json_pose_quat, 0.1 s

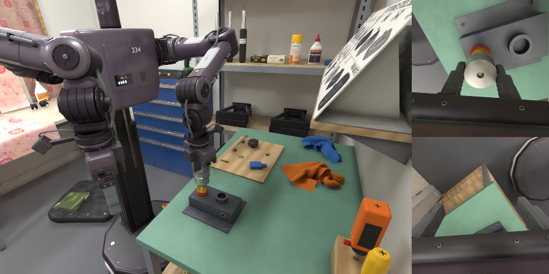R 451 -277 219, 0 0 -100, -95 31 0, 110. L 471 -5 114, 0 0 -100, 98 -19 0, 44. Camera 873 -403 534, -61 66 -44, 74 67 -4
{"right": {"position": [0.451, -0.277, 0.219], "rotation": [0.001, 0.588, -0.809, 0.000], "gripper": 0.110}, "left": {"position": [0.471, -0.005, 0.114], "rotation": [0.003, -0.771, -0.637, 0.000], "gripper": 0.044}}

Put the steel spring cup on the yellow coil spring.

{"right": {"position": [0.450, -0.276, 0.219]}, "left": {"position": [0.471, -0.005, 0.111], "rotation": [0.002, -0.771, -0.637, -0.001], "gripper": 0.034}}
